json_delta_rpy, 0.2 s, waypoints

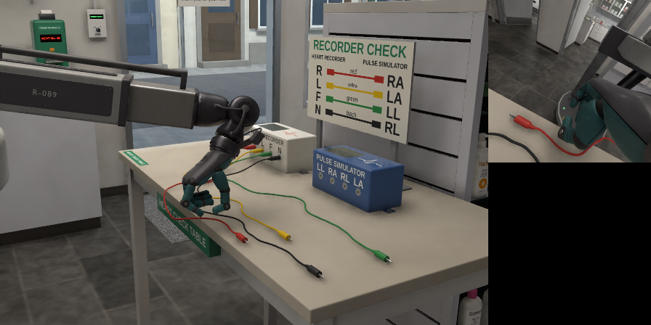R 490 -265 873, 0 -26 -97, -100 -2 0, 5, tips 17 30 104, 18 65 105, 7 36 87, -9 32 78, -18 32 70. Base. Camera 106 -1198 1270, 43 86 -27, 89 -45 0

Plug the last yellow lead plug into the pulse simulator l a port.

{"arm": {"position": {"x": 0.3, "y": 0.0, "z": -0.3}, "grip": 0.05, "index": {"index_x": 0.0, "index_y": -0.1, "index_z": -0.1}, "middle": {"middle_x": 0.0, "middle_y": -0.4, "middle_z": -0.5}, "ring": {"ring_x": 0.4, "ring_y": -1.0, "ring_z": -1.2}, "little": {"little_x": 0.2, "little_y": 0.2, "little_z": 0.7}}, "base": {"forward": 45.2, "left": -24.4, "turn_left": 0.1}}
